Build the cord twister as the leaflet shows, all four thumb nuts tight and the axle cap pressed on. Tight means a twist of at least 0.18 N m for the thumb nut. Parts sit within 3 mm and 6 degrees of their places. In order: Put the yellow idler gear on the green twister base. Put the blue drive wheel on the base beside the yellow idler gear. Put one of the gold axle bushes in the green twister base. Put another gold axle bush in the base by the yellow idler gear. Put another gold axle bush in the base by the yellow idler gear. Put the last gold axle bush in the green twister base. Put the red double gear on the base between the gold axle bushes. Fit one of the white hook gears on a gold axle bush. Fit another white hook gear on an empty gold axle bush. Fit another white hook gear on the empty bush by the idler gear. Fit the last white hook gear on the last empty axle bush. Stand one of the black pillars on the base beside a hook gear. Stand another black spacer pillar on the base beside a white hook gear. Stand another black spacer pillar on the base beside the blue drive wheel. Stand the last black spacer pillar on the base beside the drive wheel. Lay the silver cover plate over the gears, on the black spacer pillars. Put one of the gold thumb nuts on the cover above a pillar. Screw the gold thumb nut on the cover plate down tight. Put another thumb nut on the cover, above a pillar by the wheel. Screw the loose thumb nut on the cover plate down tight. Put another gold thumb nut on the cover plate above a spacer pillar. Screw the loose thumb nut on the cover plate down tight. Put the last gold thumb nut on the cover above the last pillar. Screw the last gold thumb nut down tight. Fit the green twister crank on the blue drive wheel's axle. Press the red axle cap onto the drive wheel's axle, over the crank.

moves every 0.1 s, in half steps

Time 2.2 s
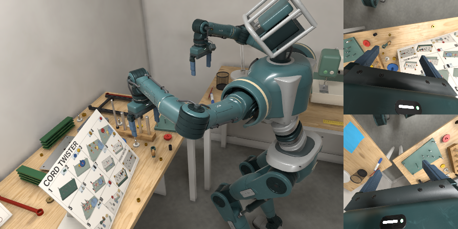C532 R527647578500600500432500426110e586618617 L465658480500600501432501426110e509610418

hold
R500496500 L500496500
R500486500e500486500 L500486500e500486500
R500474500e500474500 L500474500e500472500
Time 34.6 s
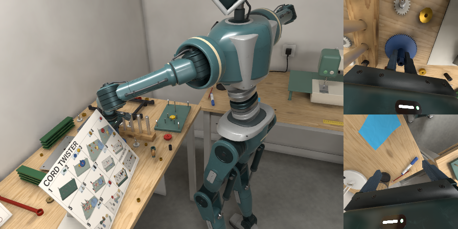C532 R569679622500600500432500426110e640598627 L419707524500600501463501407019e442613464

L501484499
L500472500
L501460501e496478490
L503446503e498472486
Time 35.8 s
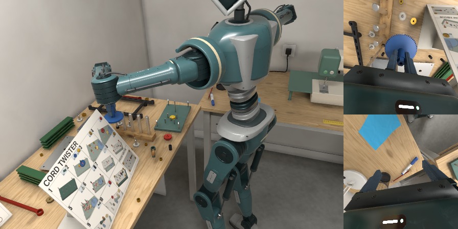C532 R569679621500600500432500426110e640599627 L421668525500600502463502407019e443599453

L551466543499508499500
L560484553499510499500
L564496555500510500500
L568500557500510500500
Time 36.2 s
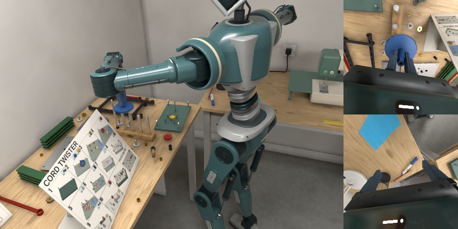C532 R569679622500600500432500426110e641599626 L435661536500600501456501410019e441597461

L567498558500510500500
L566498557500510500500e489496556
L567500555501510499500e493496561
L568500557501510499500e496500566
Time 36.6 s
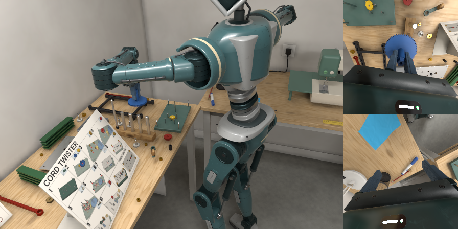C532 R569679622500600500432500426110e641599626 L450661548500600501450501414019e439597474

L570500555500510500500e497502568
L569500554500510500500e501502569
L568500557500512500500e505500574
L567498558501512499500
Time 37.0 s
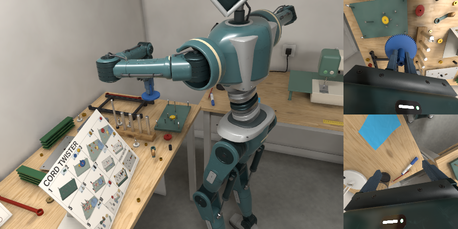C532 R569679621500600500432500426110e641599626 L465661561500600501443500418019e439597491

L567500555501510499500
L567504552500508500500
L567510552500508500500
L559520549500508500500
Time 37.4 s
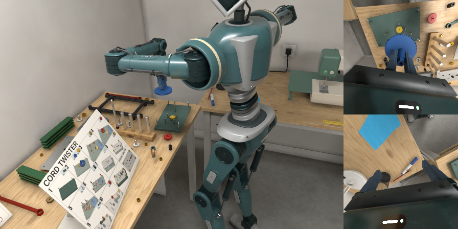C532 R569679622500600500432500426110e641599626 L480662573500600501437500422019e443599508

L549528545501506499500
L538538536
L527542527501502501500
L520542519e517516528
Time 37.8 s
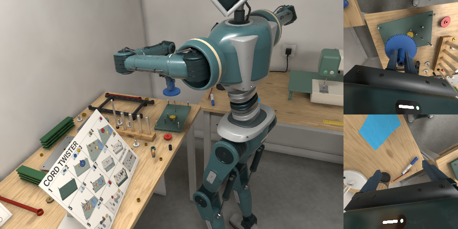C532 R569679622500600500432500426110e641599626 L489670581500600501435501424019e448604518

L518538516
L512536510
L505534506
L501528501
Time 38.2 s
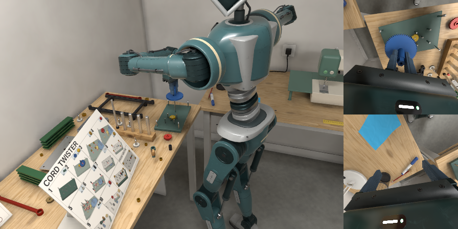C532 R569679622500600500432500426110e641599626 L492678583500600501435501424019e451608522

L499522499
L499516499
L500508500
hold
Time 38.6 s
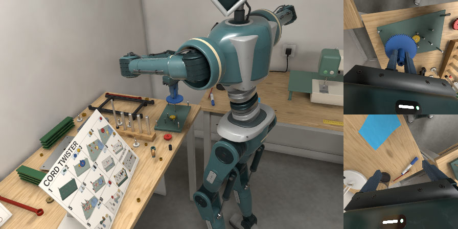C532 R569679622500600500432500426110e641599626 L492682583500600501435501424019e452610522

L500500500
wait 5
L497502500
hold
L499504499
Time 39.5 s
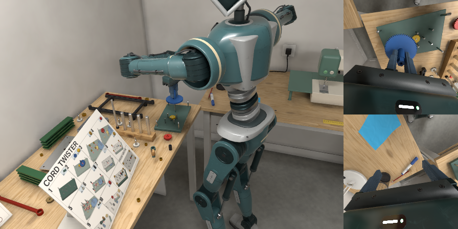C532 R569679622500600500432500426110e641599626 L491683583500600501435501424019e452610522

L499504499500498500500
hold
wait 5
L500502500
L500504500
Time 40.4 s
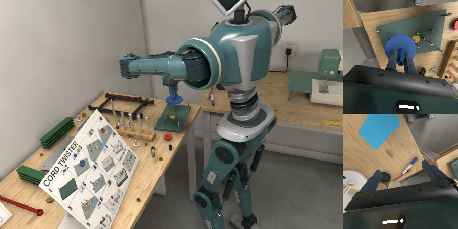C532 R569679622500600500432500426110e641599626 L491683583500600501435501424019e452611521

L500506500
L500506500
L499506499
L499504499
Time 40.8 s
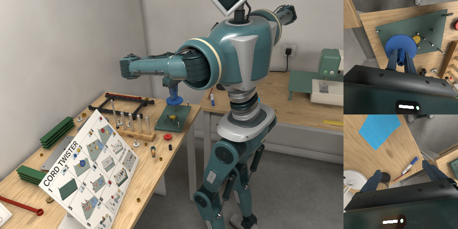C532 R569679622500600500432500426110e641599626 L491685583500600501435501424019e452612521

L500504500
L500506500
L500506500
L500504500
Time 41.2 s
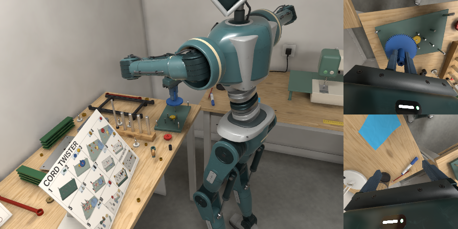C532 R569679622500600500432500426110e641599626 L491686583500600501435501424019e452612521

L500504500
L500506500
L500506500
L500504500
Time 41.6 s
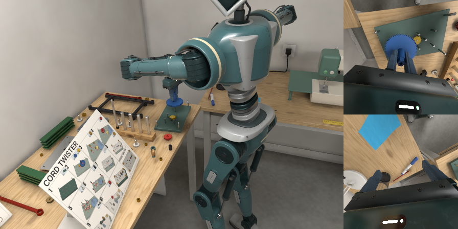C532 R569679622500600500432500426110e641599626 L491687583500600501435501424019e452613521

L500504500
L500504500
L500506500
L500506500
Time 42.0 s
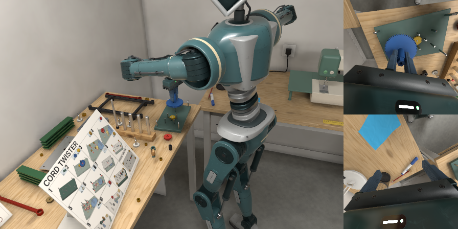C532 R569679622500600500432500426110e641599626 L491688583500600501435501424019e452613521

L500504500
L500504500
L500506500
L500506500
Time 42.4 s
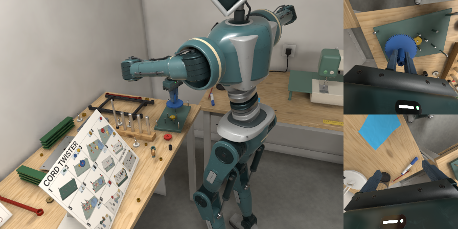C532 R569679622500600500432500426110e641599626 L491689583500600501435501424019e453614522

L500504500
L500504500
L500504500
L500504500
